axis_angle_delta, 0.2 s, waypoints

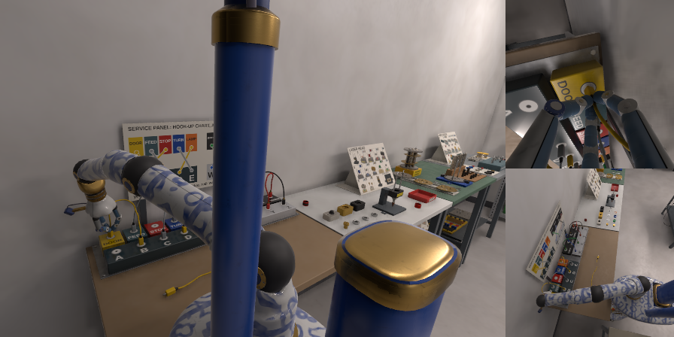R 709 188 85, 22 -18 -96, 73 -62 29, 3, tips 0 -3 144, 12 8 149, -8 7 147. Base. Camera -272 291 611, 76 -57 -30, -58 -81 6

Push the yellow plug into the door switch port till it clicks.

position: -0.1 0.1 -0.5; rotation: 0.36 0.93 -0.07 1.1; gripper: 0.0; thumb: 0.0 -0.1 0.0; index: -0.9 -0.7 -0.6; middle: 0.5 -0.6 -0.4
base: 0.0 0.0 0.0
